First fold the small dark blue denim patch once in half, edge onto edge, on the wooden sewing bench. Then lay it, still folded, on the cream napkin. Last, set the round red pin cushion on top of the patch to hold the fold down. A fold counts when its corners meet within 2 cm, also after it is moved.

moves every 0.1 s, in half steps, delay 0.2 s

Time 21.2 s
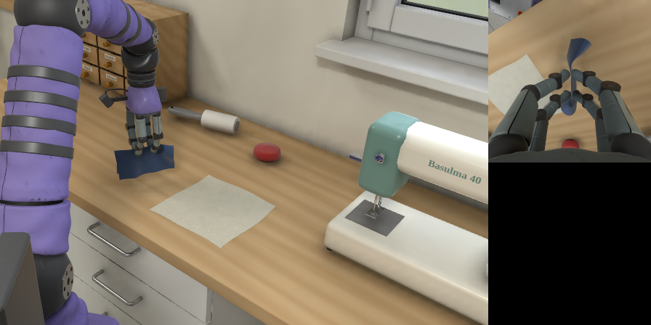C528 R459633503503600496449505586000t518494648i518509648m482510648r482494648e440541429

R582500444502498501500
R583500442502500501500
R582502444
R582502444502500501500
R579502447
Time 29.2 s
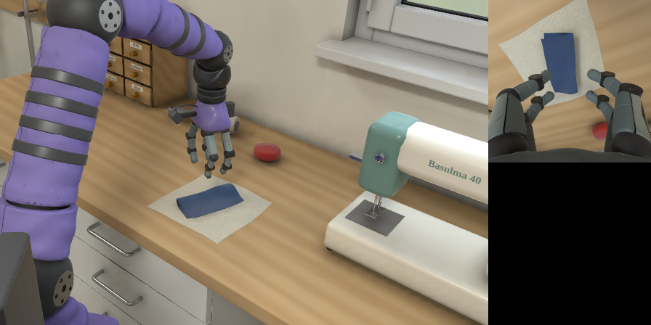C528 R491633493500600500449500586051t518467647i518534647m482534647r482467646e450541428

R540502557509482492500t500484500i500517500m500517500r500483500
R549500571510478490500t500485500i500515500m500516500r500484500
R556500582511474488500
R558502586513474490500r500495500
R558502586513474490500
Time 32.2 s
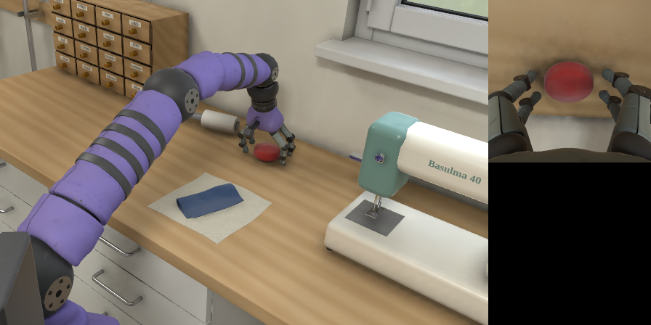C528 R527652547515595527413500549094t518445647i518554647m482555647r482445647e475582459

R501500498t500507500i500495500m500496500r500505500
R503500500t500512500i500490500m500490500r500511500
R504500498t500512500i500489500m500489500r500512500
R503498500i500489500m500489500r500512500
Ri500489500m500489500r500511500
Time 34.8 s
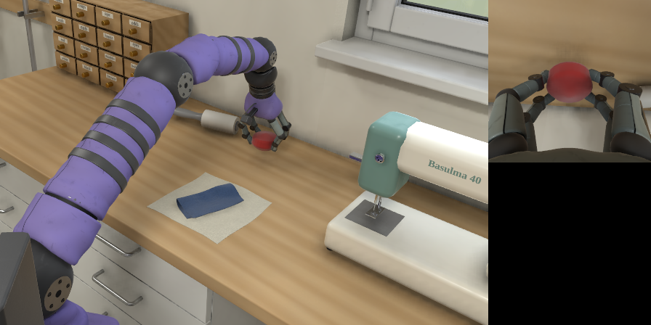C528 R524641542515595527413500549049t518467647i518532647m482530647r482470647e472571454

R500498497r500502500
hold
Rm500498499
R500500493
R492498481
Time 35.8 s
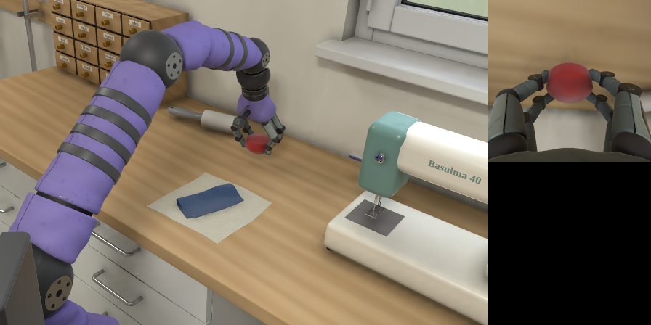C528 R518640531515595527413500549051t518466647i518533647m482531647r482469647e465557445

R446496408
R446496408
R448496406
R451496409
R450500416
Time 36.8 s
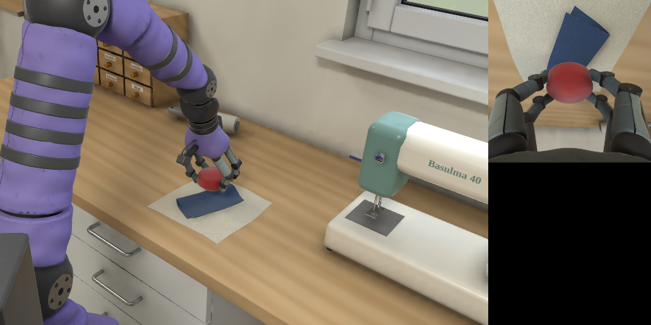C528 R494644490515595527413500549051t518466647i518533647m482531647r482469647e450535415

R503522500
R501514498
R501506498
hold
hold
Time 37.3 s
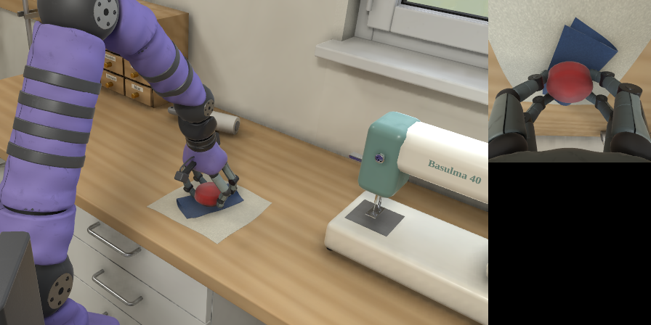C528 R494650490515595527413500549051t518466647i518533647m482531647r482469647e451537418

hold
R502500501
hold
Rt500502500i500497500
Rt500496500i500503500m500504500r500496500
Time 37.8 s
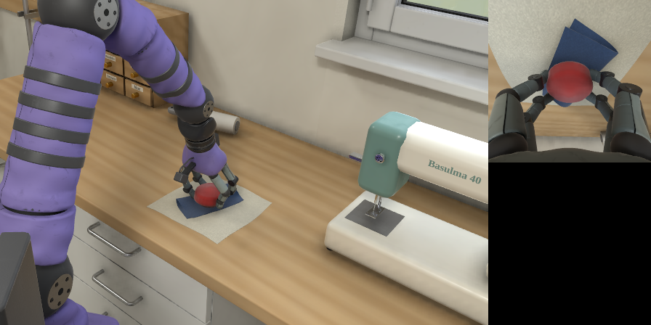C528 R493650489515595527413500549051t518466647i518533647m482531647r482469647e451537418

Rt500486500i500514500m500516501r500484500
Rt500480500i500521500m500523500r500477500
Rt500483499i500519499m500520499r500480499
Ri500511499m500512499
R501498496
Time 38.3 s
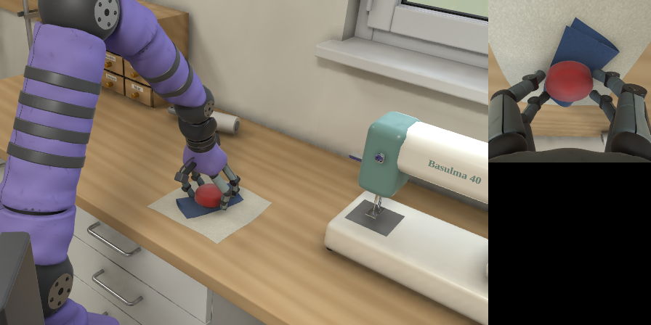C528 R493650490515595527413500549082t518450647i518548648m482548648r482452648e451537419

R498498499
hold
hold
hold
hold
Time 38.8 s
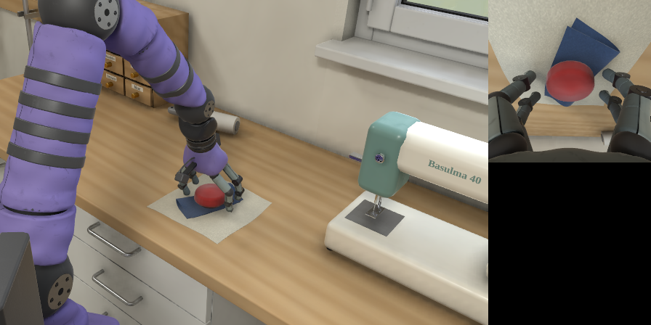C528 R494650489515595527413500549095t518444646i518555647m482555647r482444647e451537418

hold
hold
R498498499
R498488496
R499474492
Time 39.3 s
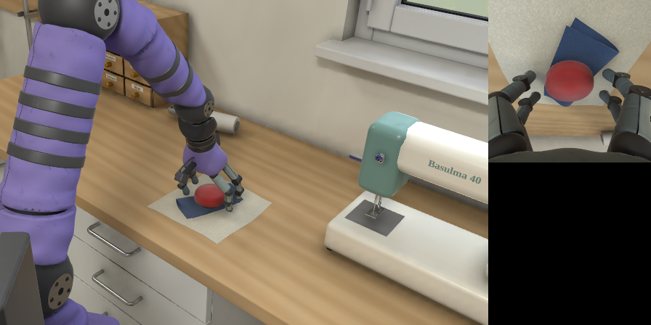C528 R493650489515595527413500549095t518444646i518555647m482555647r482444647e451537418

R495460486
R492450484
R489436482
R490424480
R491424478
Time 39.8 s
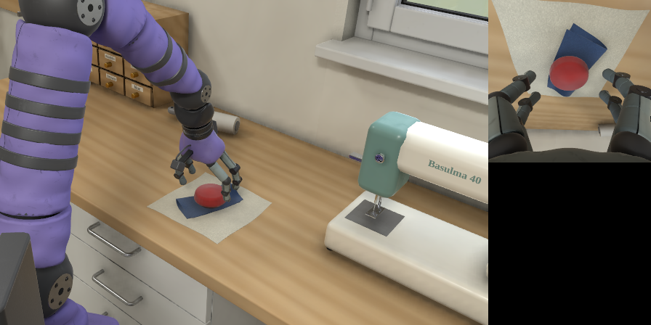C528 R491638486515595527413500549095t518444646i518555647m482555647r482444647e447533409

R492434481
R492450487
R494468491
R498484496
hold
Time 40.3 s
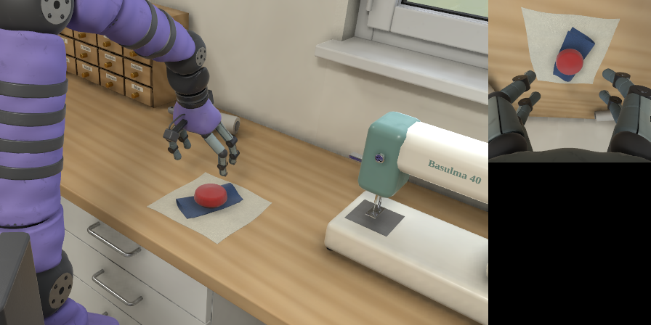C528 R489622481515595527413500549095t518444646i518555647m482555647r482444647e442530398

R500500497
R498500499
hold
hold
R496500502
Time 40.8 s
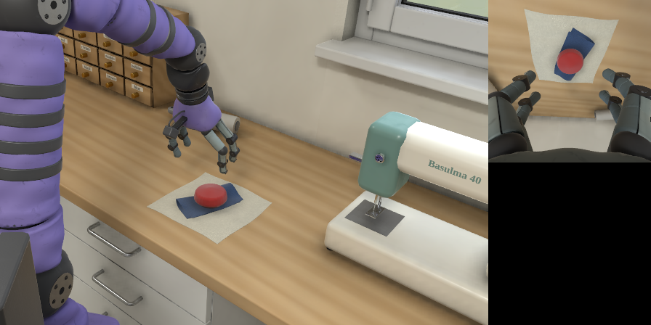C528 R489622481515595527413500549095t518444646i518555647m482555647r482444647e442530397

R495500504
hold
hold
hold
hold
hold
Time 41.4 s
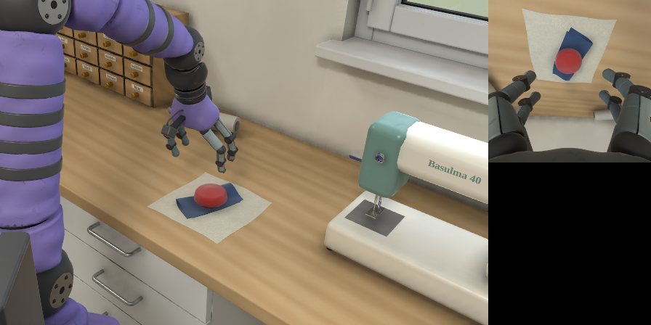C528 R488622482515595527413500549095t518444646i518555647m482555647r482444647e442530397

hold
hold
R502498497
R503500500
R503500500
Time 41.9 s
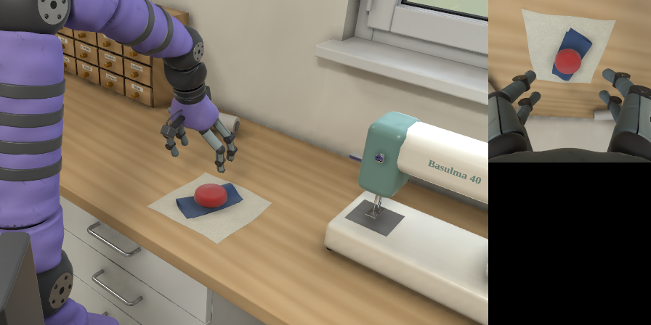C528 R488622481515595527413500548095t518444646i518555647m482555647r482444647e442530397

hold
hold
hold
hold
hold
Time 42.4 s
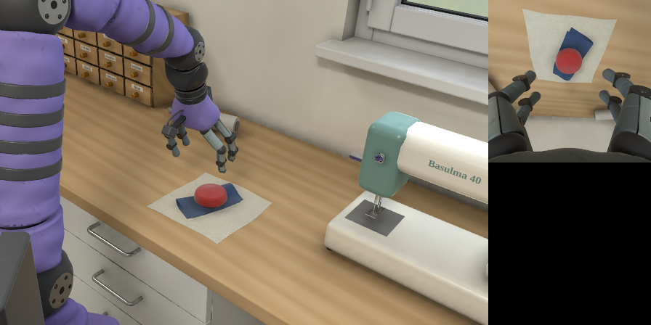C528 R489622481515595527413500549095t518444646i518555647m482555647r482444647e442530398

R500498497
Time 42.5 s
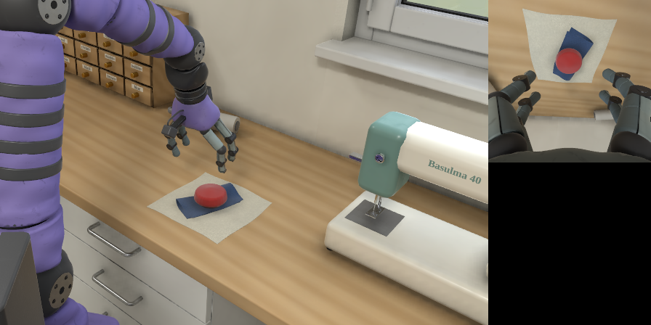C528 R489622482515595527413500549095t518444646i518555647m482555647r482444647e442530398

hold
R499500502
hold
hold
R497500500
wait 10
R503498500
R503500500
done
